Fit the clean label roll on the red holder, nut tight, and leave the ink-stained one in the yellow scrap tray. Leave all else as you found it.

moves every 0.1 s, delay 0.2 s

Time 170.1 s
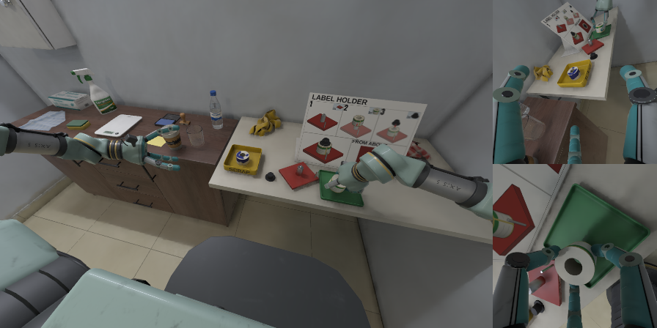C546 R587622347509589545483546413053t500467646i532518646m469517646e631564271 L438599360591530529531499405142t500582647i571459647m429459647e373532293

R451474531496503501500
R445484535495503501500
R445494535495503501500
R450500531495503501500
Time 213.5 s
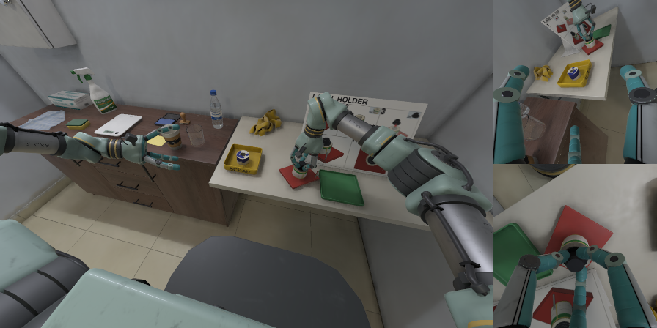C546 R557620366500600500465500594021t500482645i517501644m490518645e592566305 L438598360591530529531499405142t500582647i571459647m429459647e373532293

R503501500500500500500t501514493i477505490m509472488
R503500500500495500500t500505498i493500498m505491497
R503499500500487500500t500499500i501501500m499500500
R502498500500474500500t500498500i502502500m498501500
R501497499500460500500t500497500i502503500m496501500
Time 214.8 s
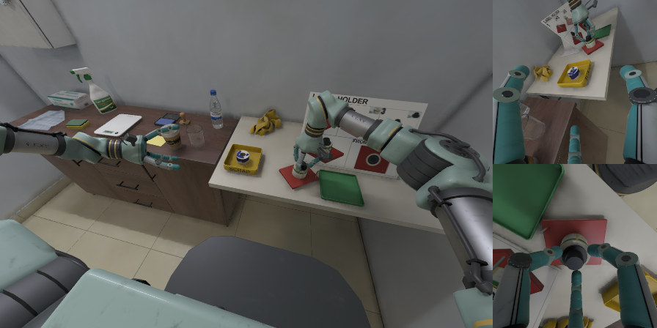C546 R557620365500600500400500494046t500469646i528515647m474517647e593558304 L438598360591530529531499405142t500582647i571459647m429459647e373532292

hold
Rt500507498i490495496m509494496
Rt500514493i482490489m519489489
Rt500519489i476486484m526486483
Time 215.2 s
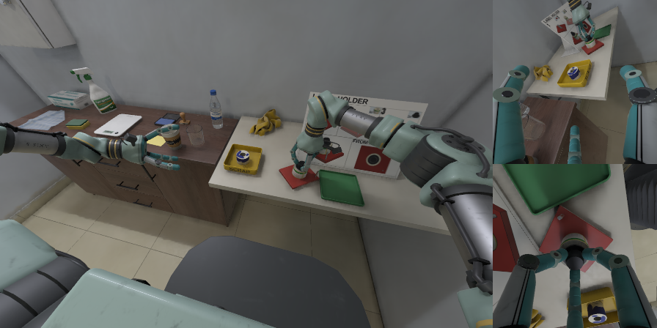C546 R557619366500600500409500459026t500479647i518511647m481511647e593557305 L438598360591530529531499405142t500582647i571459647m429459647e373532292

Ri478487485
Rt500517491m524487485
hold
Rm524488485
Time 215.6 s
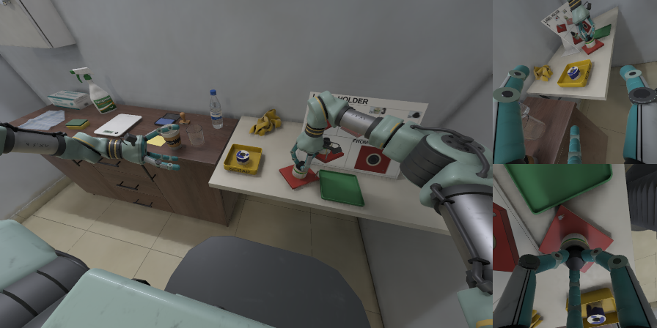C546 R557620365500600500409500459022t500481645i516510645m482509646e593557304 L438598360591530529531499405142t500582647i571459647m429459647e373532292

R500496497
hold
Rt500518490i477486484m526487483
Rt500521488i474484481m529486480
Rt500524486i471482478m532484477
Rt500525485i470482476m533483475
hold
R500495497m533484476
R500493497
R500492497500501500500
R500490497500502500500
R500490497501505500500
R501490498501510500500
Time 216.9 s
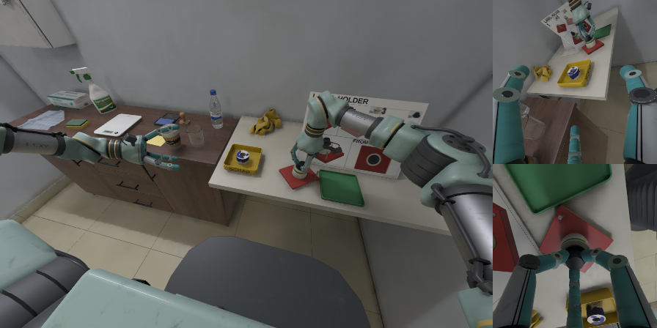C546 R557620365500600500409500459021t500482645i516510645m483509645e593557304 L438598360591530529531499405142t500582647i571459647m429459647e373532291

R501491498501516500500
R500492498500521500500
R500493497500525500500
R500493497500526500500e496506502
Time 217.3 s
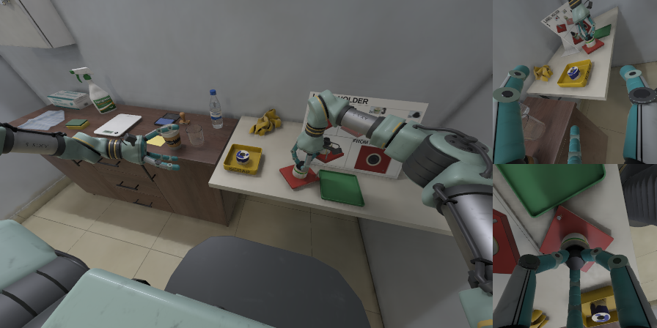C546 R557619365500600500405500470021t500481645i517509645m484509645e593557304 L438598360591530529531499405142t500582647i571459647m429459647e373532291

R500494497500526500500 Le503499505
R501494497500526501500
R501494497500524500500
R501494497501520500500
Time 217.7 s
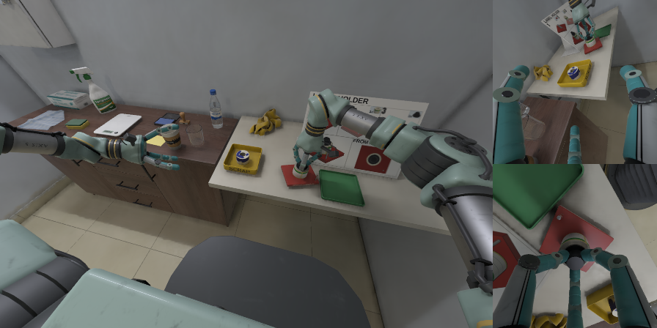C546 R557618364500600500400500497021t500481645i517509645m484509645e594558304 L438598360591530529531499405142t500582647i571459647m429459647e373531291

R500496497500514500500
R500498497500509500500
R500499498
R500501498
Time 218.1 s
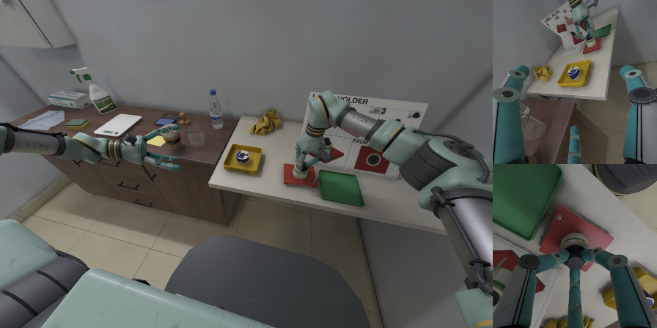C546 R557619364500600500402500519021t500482645i517509645m484509645e594560303 L438598360591530529531499405142t500582647i571459647m429459647e373531292

R500500498
R500500498
hold
hold
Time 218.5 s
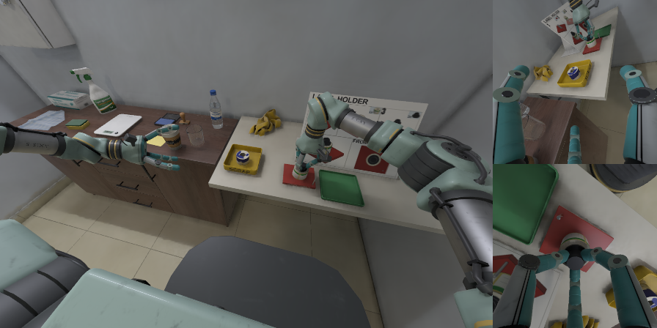C546 R557620364500600500402500522021t500481645i517509645m484509645e594561304 L438598360591530529531499405142t500582647i571459647m429459647e373531292

R500501498500505500500
R500501498500510500500
R500502498500516500500
R500502498500519500500
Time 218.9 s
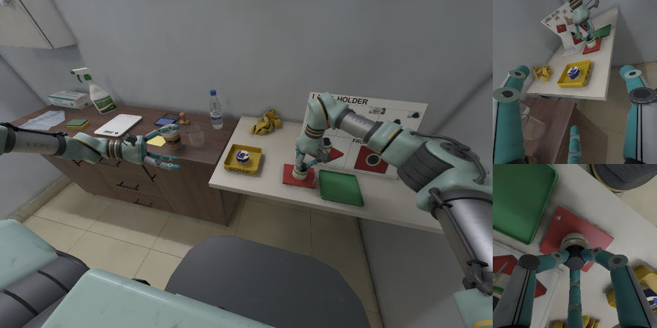C546 R557620365500600500403500525021t500482645i518508645m484510645e594561304 L438598360591530529531499405142t500582647i571459647m429459647e373532292

R500502497500521501500
R500502497500523501500i466486477m528482478
R500502496500523501500
R499502496499523500500i463488477m525479479
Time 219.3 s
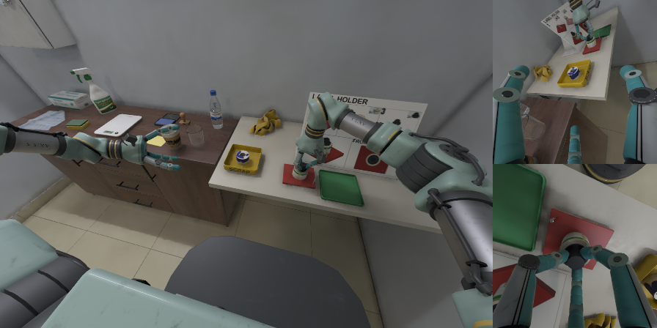C546 R557620365500600501411500545022t500482645i521506645m488512644e594562304 L438598360591530529531499405142t500582647i571459647m429459647e373532292

R498502496499519500500i463490477m524477479
R499502497500515500500i462490476
R500502498500511500500i464493477m524474478
R500502498500509500500
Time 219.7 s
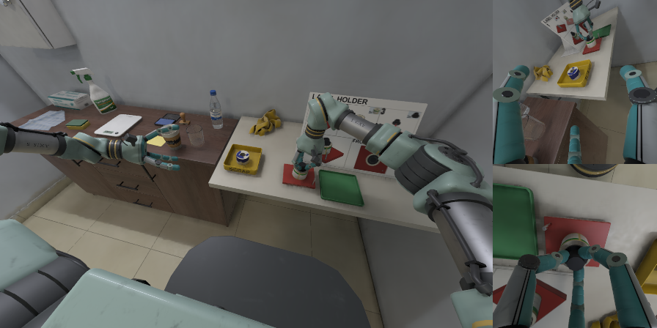C546 R557620365500600500422500563021t500482645i519503644m488514645e594563304 L438598360591530529531499405142t500582647i571459647m429459647e373532293

R500502498500508500500t501524485i463496477m523473477
R500502499500509500500t501524485m522472477
R500502499500513500500t501524485i463498477m522471477
R500501499500517500500t501524486m522470477
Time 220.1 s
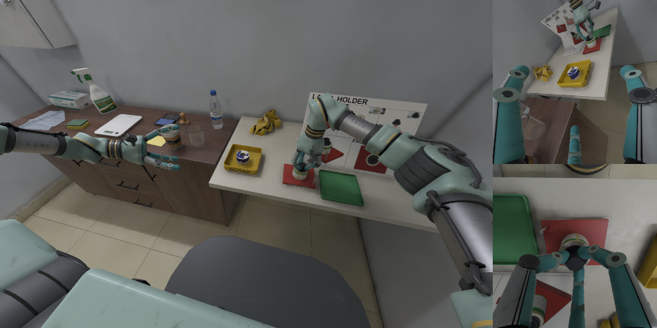C546 R557620364500600500428500570020t500482644i518502644m489515644e594564304 L438598360591530529531499405142t500582647i571459647m429459647e373532293

R500501499500517500500t501524486i462500478m521468477
R500501499500514500500
R500501499499511500500t501524486i462503478m519465476
R501499499500499500500t501524486m519464476
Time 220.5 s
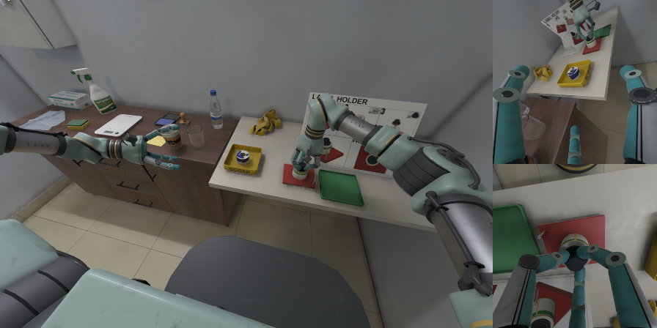C546 R557620364500600501440500580020t500482644i518501644m490516644e594565304 L438598360591530529531499405142t500582647i571459647m429459647e373532293

Rt501524486i462505479m518463476
Rt502524486i462506479m518462475
Rt502524486i461507479m518461475
Rt502524485i461508478m518461474
